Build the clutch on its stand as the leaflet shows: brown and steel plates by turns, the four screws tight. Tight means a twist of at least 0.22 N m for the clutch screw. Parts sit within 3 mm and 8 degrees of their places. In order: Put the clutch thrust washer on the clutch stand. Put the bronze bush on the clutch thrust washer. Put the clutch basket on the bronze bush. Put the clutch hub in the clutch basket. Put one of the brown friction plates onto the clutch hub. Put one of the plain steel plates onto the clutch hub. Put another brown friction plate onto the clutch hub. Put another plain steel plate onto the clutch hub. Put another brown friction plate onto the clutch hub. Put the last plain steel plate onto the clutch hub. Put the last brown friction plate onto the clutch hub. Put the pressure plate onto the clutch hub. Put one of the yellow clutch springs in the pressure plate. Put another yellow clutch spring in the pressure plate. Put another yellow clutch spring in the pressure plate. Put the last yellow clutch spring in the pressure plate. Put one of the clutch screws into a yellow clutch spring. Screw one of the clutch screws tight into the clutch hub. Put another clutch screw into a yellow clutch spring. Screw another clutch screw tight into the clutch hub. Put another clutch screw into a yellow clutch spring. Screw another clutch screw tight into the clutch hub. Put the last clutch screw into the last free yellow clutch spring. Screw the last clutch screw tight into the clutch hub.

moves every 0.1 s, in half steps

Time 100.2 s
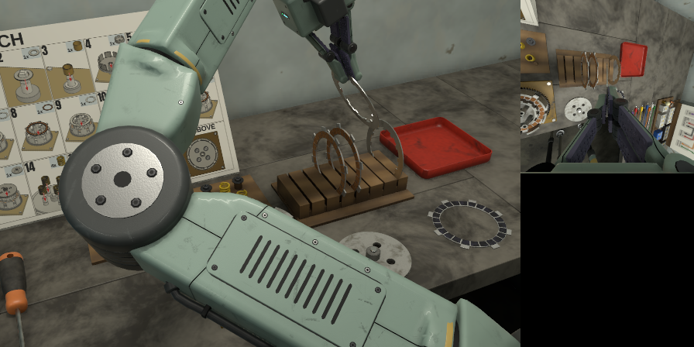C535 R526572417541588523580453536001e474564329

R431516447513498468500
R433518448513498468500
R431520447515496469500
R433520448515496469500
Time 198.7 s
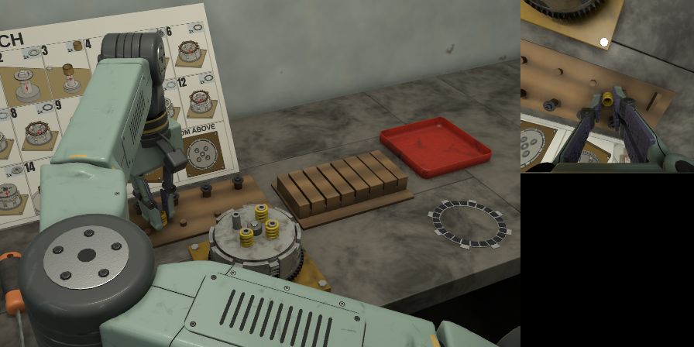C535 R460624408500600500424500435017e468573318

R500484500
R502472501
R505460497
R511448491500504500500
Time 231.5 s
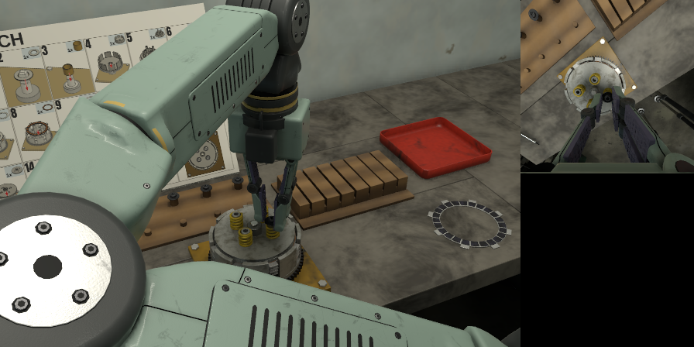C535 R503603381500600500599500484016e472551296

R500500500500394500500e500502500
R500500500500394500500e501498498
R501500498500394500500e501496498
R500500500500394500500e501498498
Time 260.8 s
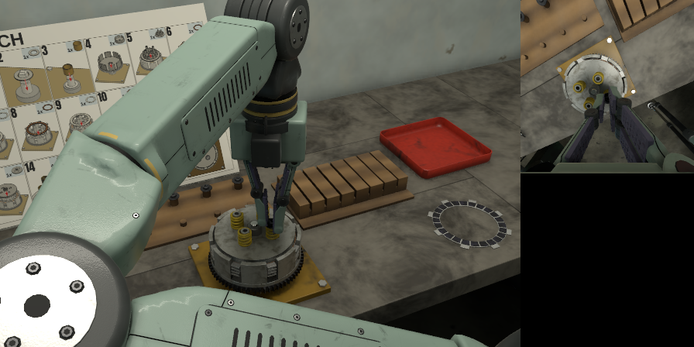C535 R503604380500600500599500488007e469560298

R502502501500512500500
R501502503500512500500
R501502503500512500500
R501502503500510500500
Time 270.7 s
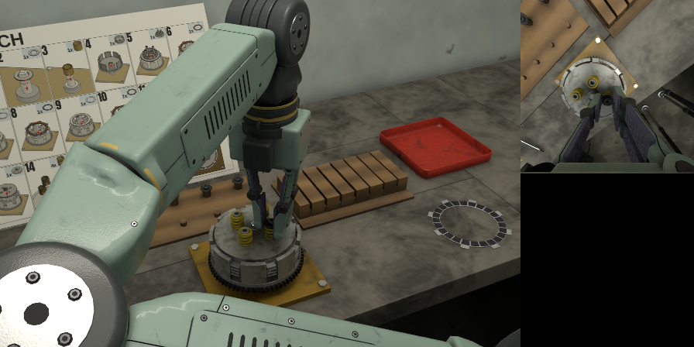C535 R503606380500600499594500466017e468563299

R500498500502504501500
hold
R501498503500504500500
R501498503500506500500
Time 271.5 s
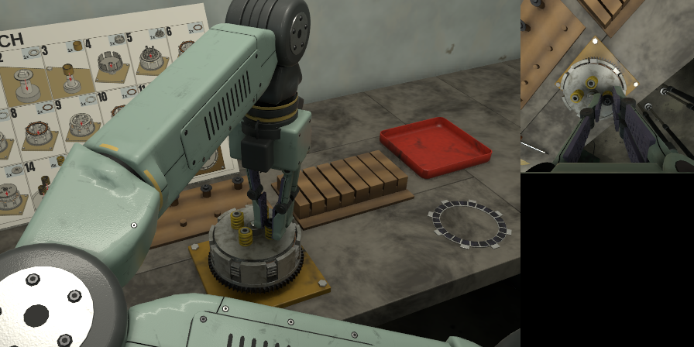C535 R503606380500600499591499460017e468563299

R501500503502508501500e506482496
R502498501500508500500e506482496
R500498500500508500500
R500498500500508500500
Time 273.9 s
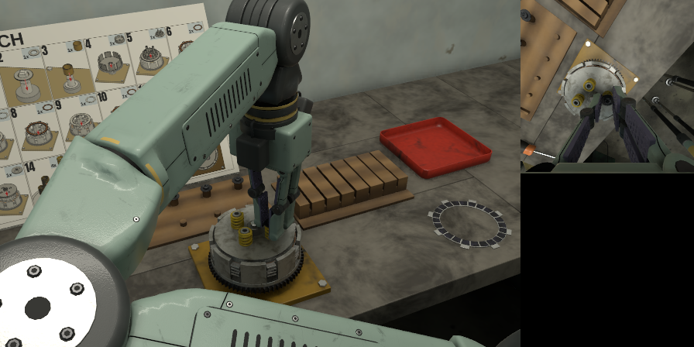C535 R503606380500600499584500445017e469561298

R501498503502506501500
R502500501500508500500
R502500501500508500500
R502500501501510498500
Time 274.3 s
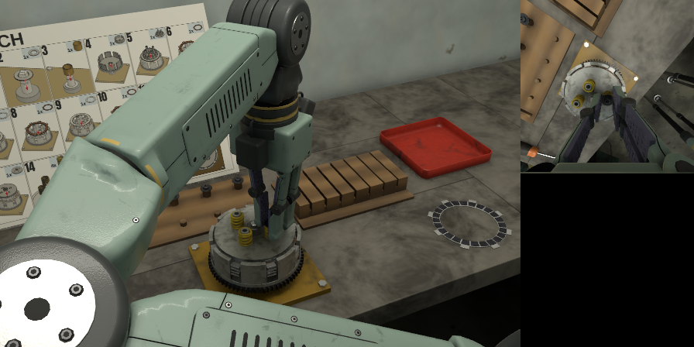C535 R503606380500600500581500442017e469561299

R502500501501510498500
R502500501500508500500
R502500501500506500500
hold
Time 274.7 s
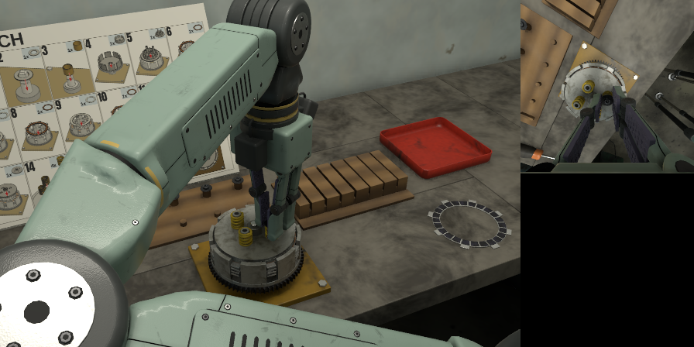C535 R503606380500600500578500438017e468562299

R501500503500504500500
R501500503500504500500
hold
R500498500503504499500
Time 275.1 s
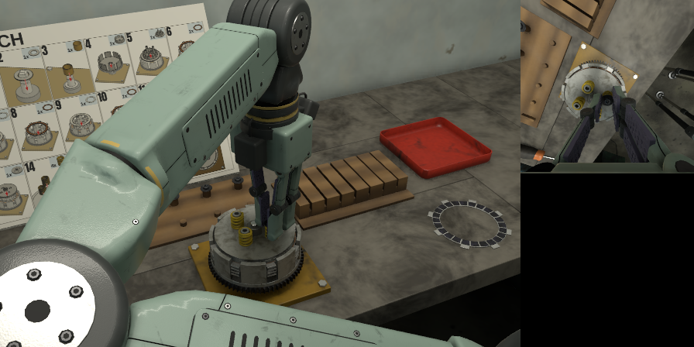C535 R503606380500600499578500437017e468562299

R500498500503506499500
R499498502500508500500
R501498503
hold
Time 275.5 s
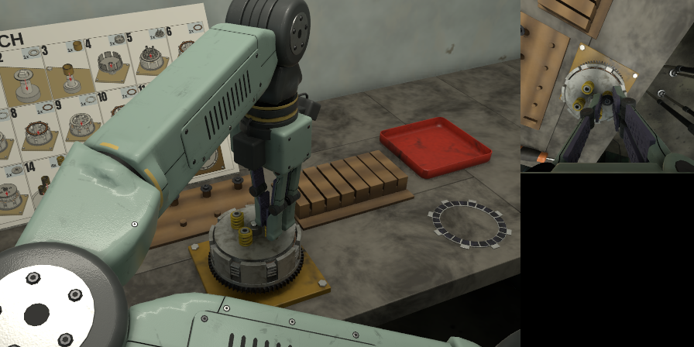C535 R503606380500600499575500434017e468562299

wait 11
R499498502500502500514
R500498500500502500506
hold
hold
hold
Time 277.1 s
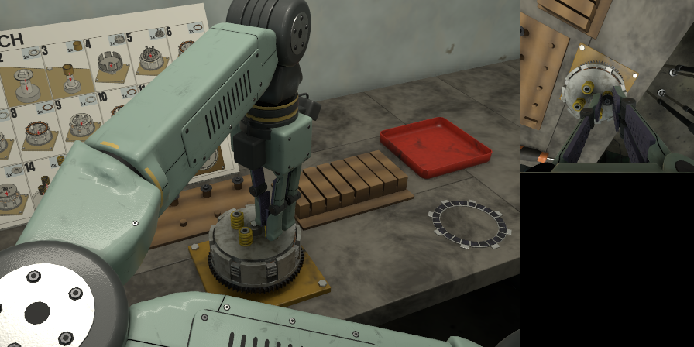C535 R503606380500600499575500434020e468562299

hold
R500500500500490500500
R499500502500464500500
R500500500500444500500
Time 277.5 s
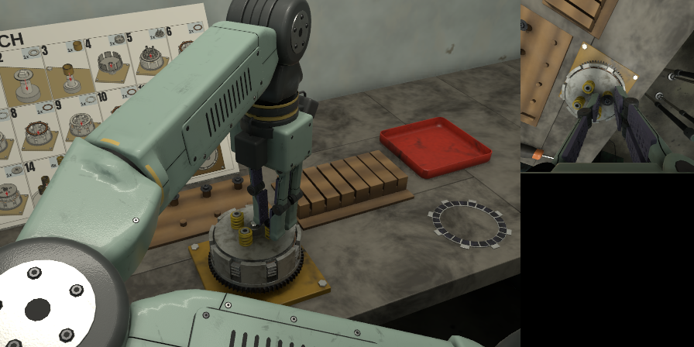C535 R503606381500600500582500443023e469561299

R501500498500436500500
R501500498502444501500
R500500500500470500500
R500500500500492500500
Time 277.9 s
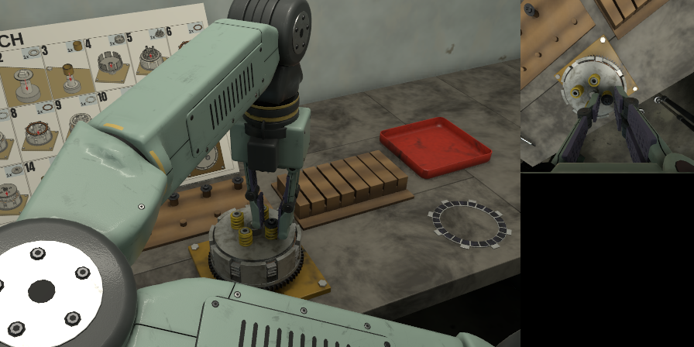C535 R503606380500600500597500476023e470556297

hold
R500500500500500500477
hold
hold
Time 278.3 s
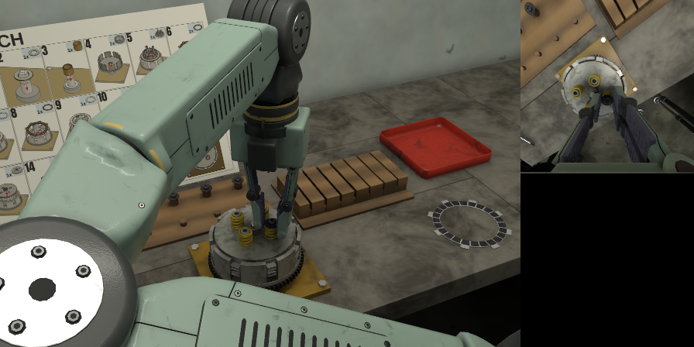C535 R503606381500600500597500477019e470556297

hold
hold
hold
hold
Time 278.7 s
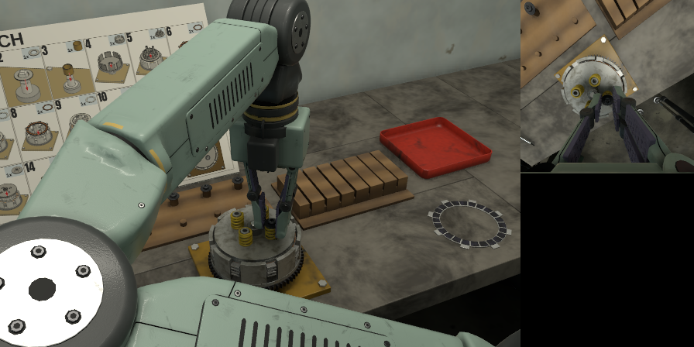C535 R503606381500600500597500477018e470556297

hold
hold
hold
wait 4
R500500500500506500500
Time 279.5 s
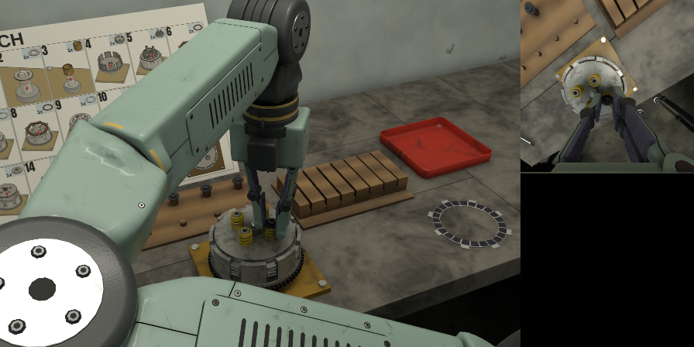C535 R503606381500600500597500476017e470556297

R500500500500512500500
R500500500500514500500
R499500502500516500500
R499500502500516500500
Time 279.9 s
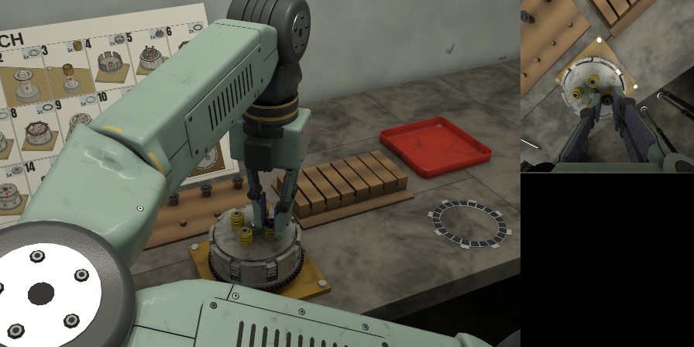C535 R503606380500600499594500467017e470557298

R499500502503516499500
R500500500503516499500
R500500500500516500500
R499500502500516500500
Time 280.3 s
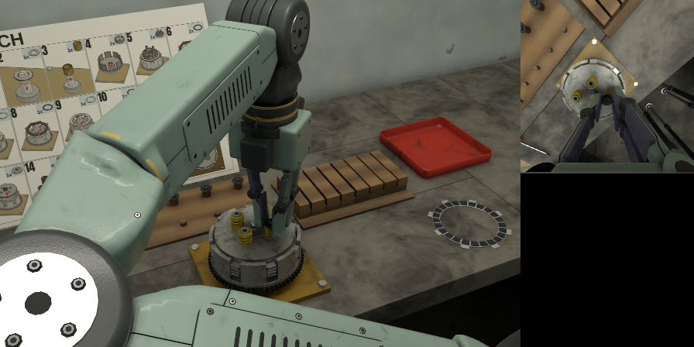C535 R503606380500600500590500457017e469559297

R499500502500514500500
R501500503500510500500
hold
hold
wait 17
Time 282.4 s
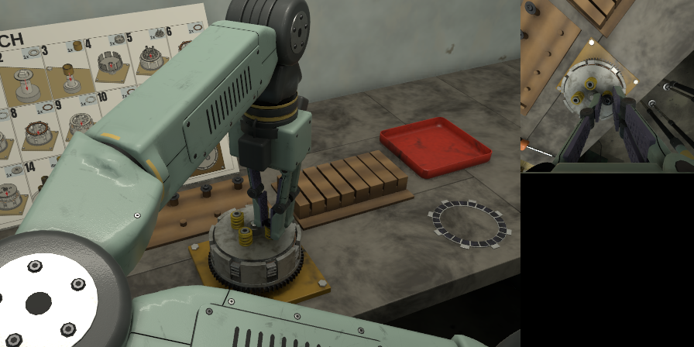C535 R503606380500600499588500452017e469560298

R499500502500504500500
hold
hold
R500500500502502501500
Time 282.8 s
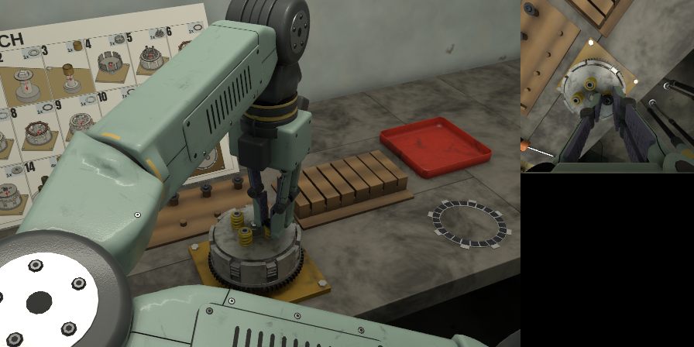C535 R503606380500600499587500451017e469560298

R500500500502504501500
hold
hold
R500500500500504500500
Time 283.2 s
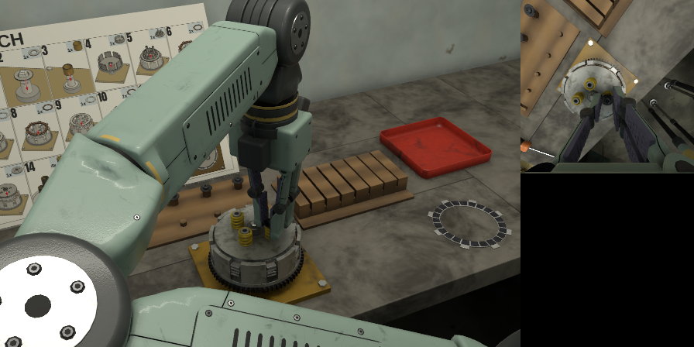C535 R503606380500600500587500450017e469560298

hold
hold
R501500503500504500500
hold
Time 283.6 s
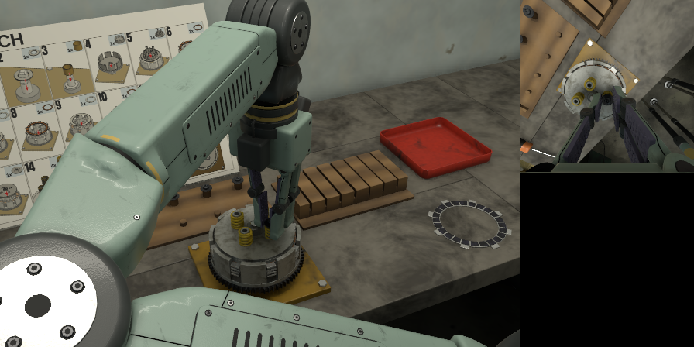C535 R503606380500600500586500449017e469560298

R502500501
R502500501500504500500
hold
hold
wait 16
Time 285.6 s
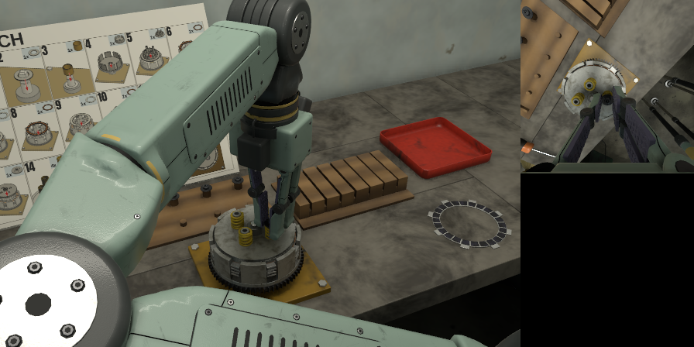C535 R503606380500600499585500448017e469560298

R502500501501504498500
hold
R502500501500504500500
R502500501500504500500
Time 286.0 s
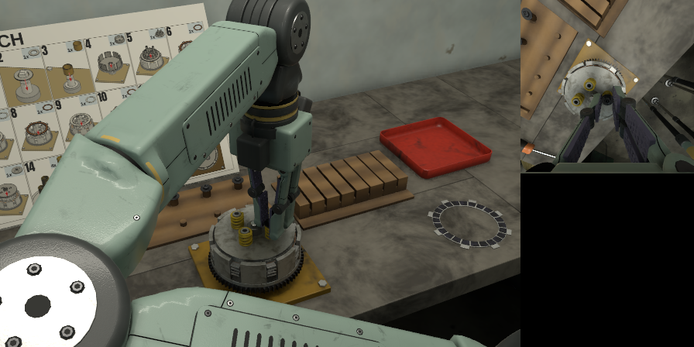C535 R503606380500600499585500447017e469560298

hold
R502500501501506498500
hold
hold
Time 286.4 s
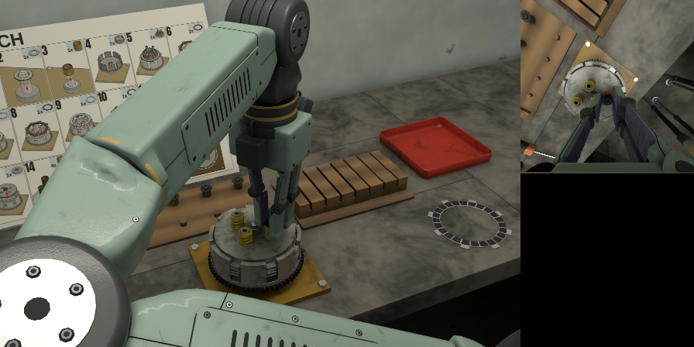C535 R503606380500600500584500445017e469561298

R502500501500504500500
hold
R501500503500504500500
hold
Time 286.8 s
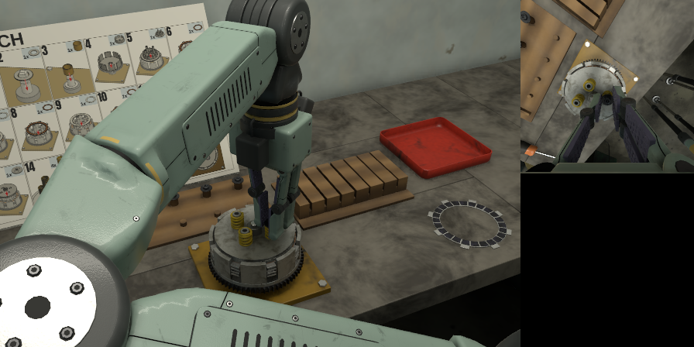C535 R503606380500600499583500444017e469561298

hold
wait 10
R501500503502506501500
hold
R501500503501506498500
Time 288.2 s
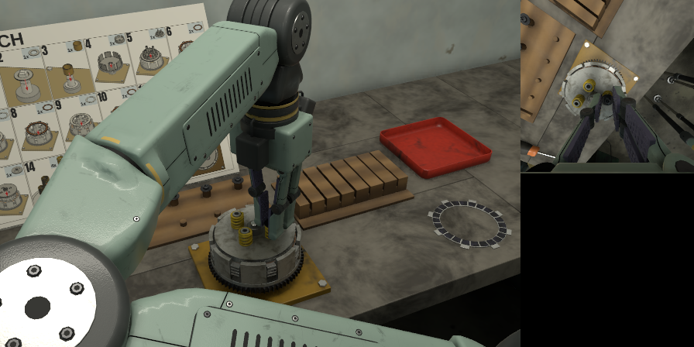C535 R503606380500600500582500442017e469561299

R499500502501506498500
R500500500500508500500
hold
R502500501500506500500
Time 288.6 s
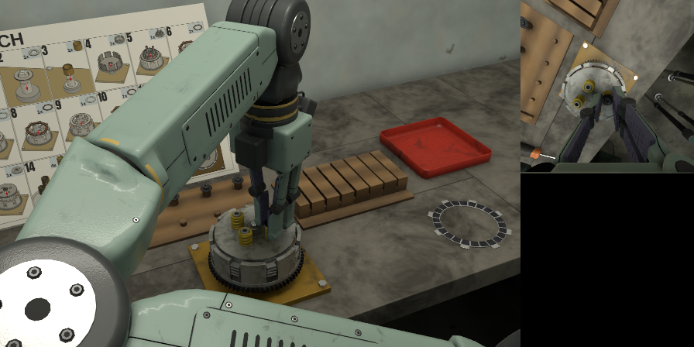C535 R503606380500600499580500440017e469561299

R502500501500508500500
R499500502
R499500502501506498500
R499500502503506499500
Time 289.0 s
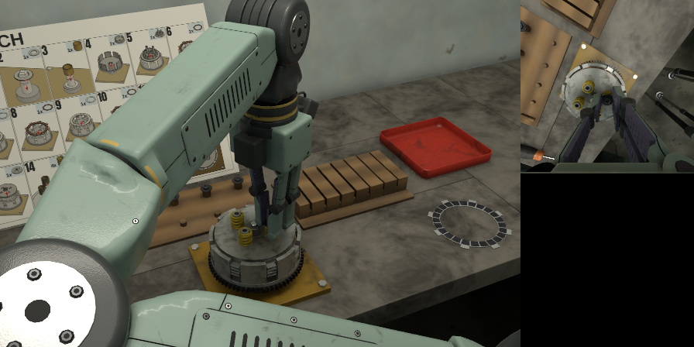C535 R503606380500600499577499437017e468562299

hold
R499500502500504500500
hold
hold
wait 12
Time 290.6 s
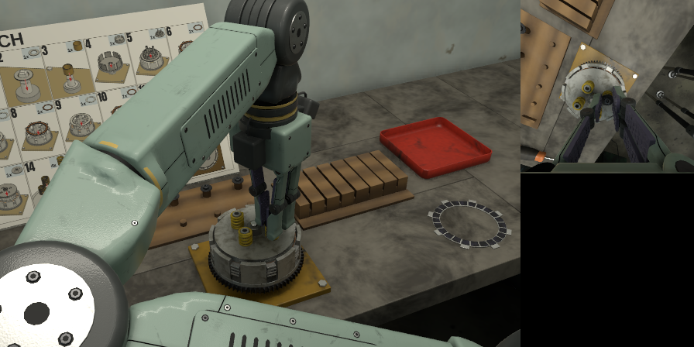C535 R503606380500600499576499436017e468562299

R499500502502502501514
R499500502502502501507
hold
hold
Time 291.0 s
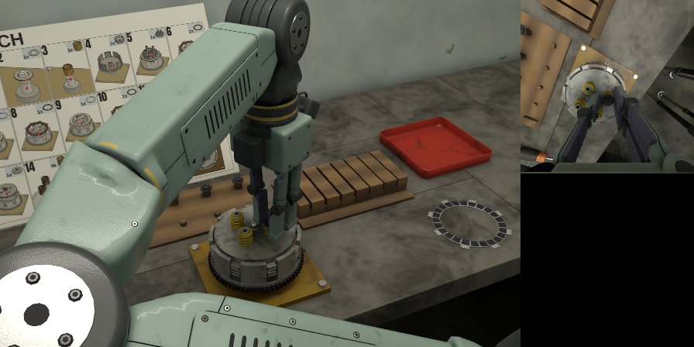C535 R503606381500600500576500435024e468562299

hold
hold
R498496499
R498490499
R499480502
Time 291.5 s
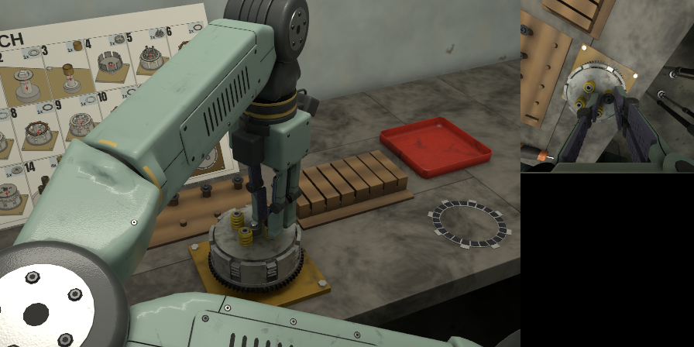C535 R502604381500600500576500435024e468562298

R498476506500502500500
R486478516
R474482527500504500503
R461490542500506500500
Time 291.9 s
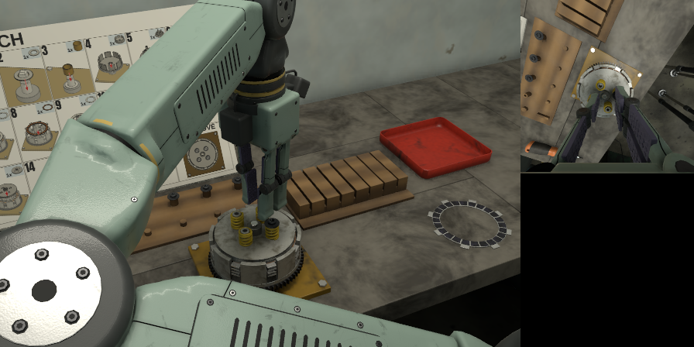C535 R499600385500600500574500433028e469560301

R449498552500508500495
R439502562499508502500
R440508564501508503494
R440512564501508503500
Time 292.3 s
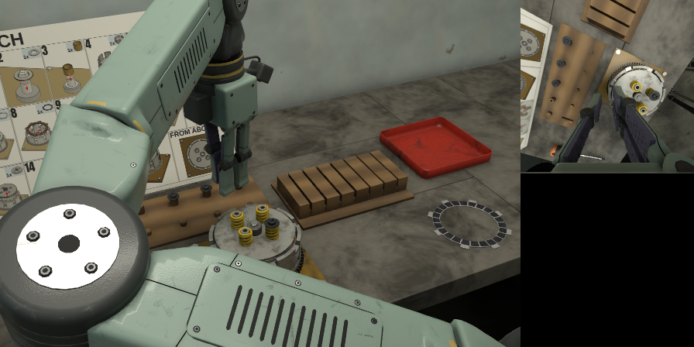C535 R486600398500600500570500429019e469561311

R440518564502508501500
R441526562502508501500
R442534559501506503500
R444540555501506503500
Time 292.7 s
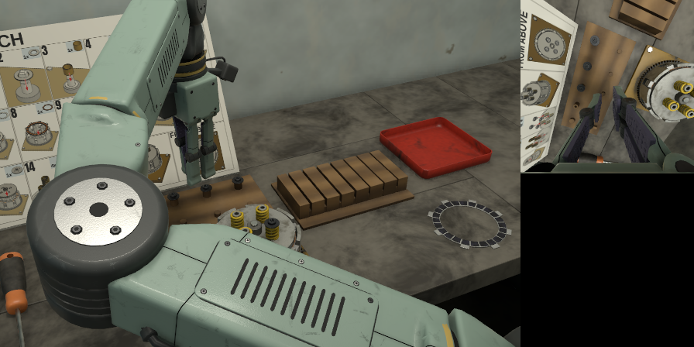C535 R474606411500600500566499425018e471564322

R449544552501504503503
R455544546502504501500
R464542537502504501497
R475540523501502503500
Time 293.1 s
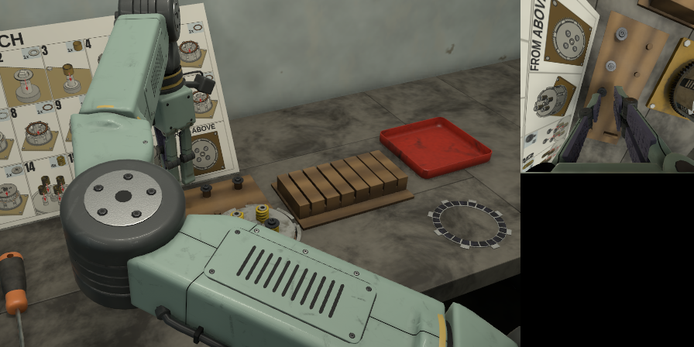C535 R465615420501600500564499423020e473569331

R487538515
R494530506
R499518504
R499508502
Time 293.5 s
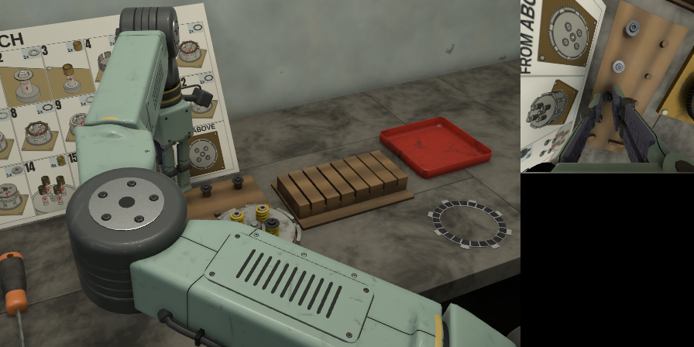C535 R463621421500600500564500423016e473572332

hold
hold
hold
R501500498
R499502496
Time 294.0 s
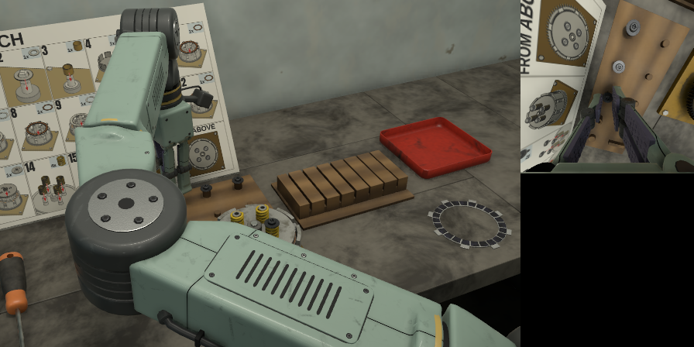C535 R463621421500600500564500423016e473572332

R497504497
R496504499
R500506500
R500506500
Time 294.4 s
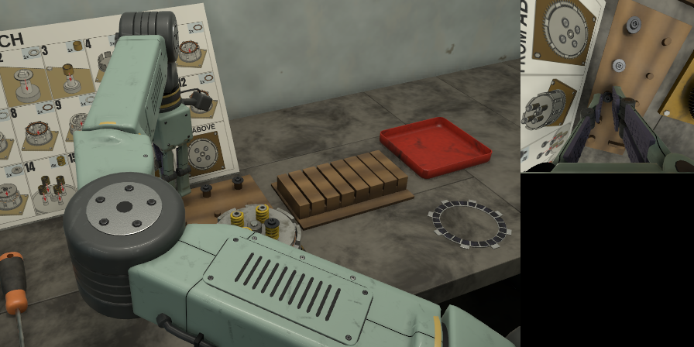C535 R463622421500600500564500423016e472573332

R500504500
R500504500
R500504500
R500504500
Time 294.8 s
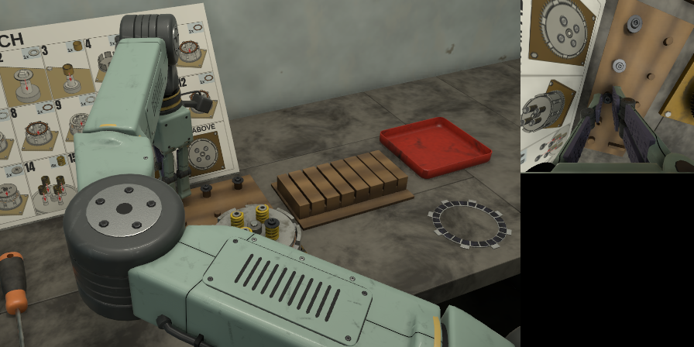C535 R463623421500600500564500423016e472573332

R500504500
hold
hold
R500504500501500498492
R500504500501500498492
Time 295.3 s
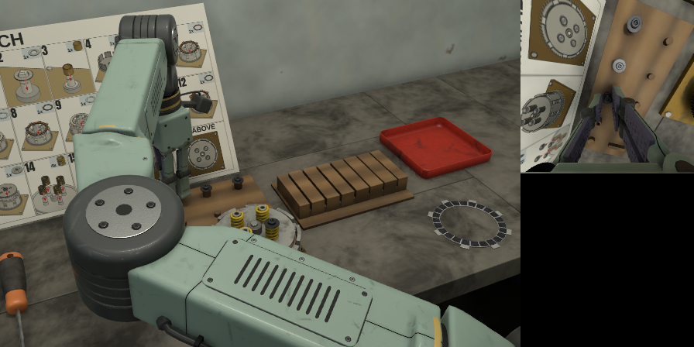C535 R463623421500600501564500423013e472573331

R500504500500500500492
R500504500500500500497
hold
hold
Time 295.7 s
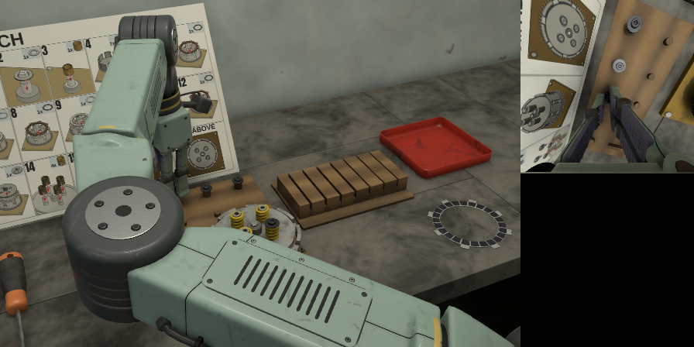C535 R463623421500600501564500423007e472574331

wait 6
R500500500
R502494501
R502486501
R500478500
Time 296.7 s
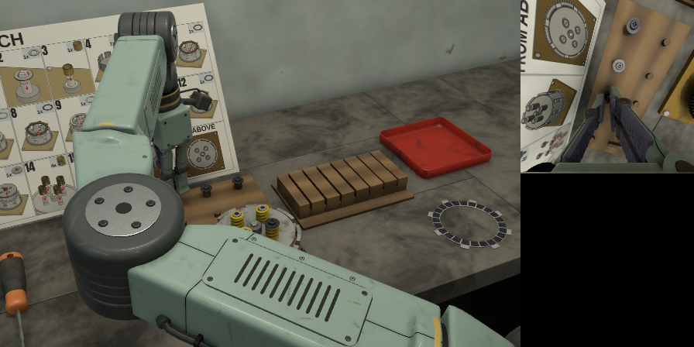C535 R463621421500600501564500423007e472573331

R500476500500496500500
R503474499498490499500
R504474495498480499500
R505472491499472502500
